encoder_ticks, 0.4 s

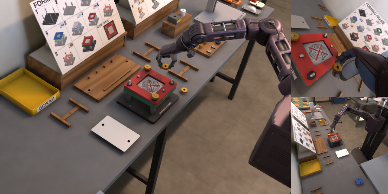R joints 109 47 -115 91 87 -45 26, 592 -176 145, 0 0 -100, 92 38 0, 20, tips 13 21 104, 21 54 105, 5 54 105, -8 34 48, -18 34 43. Torso joints 568. Base. Camera 71 887 1080, 35 -63 -69, -81 -57 11
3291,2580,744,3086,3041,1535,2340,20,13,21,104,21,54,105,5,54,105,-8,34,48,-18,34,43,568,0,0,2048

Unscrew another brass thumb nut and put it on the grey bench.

3252,2700,709,3135,3015,1596,2271,5,14,36,100,19,45,103,5,47,102,-8,35,47,-18,35,43,569,0,0,2048
